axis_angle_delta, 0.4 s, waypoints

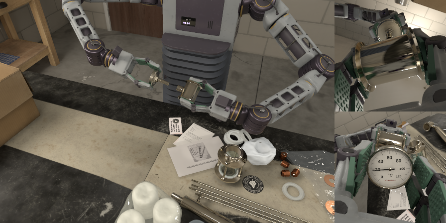R 540 -47 1013, 9 98 -17, 77 -18 -62, 59. L 552 93 990, -7 -98 16, 83 -15 -54, 64. Camera 1214 255 1515, -70 -25 -67, -34 94 0

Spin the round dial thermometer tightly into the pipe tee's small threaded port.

right position: 0.1 2.0 -0.2; rotation: 0.55 0.68 0.49 0.3; gripper: 5.0
left position: 0.0 0.0 0.0; rotation: -0.99 -0.03 -0.12 0.1; gripper: 5.4
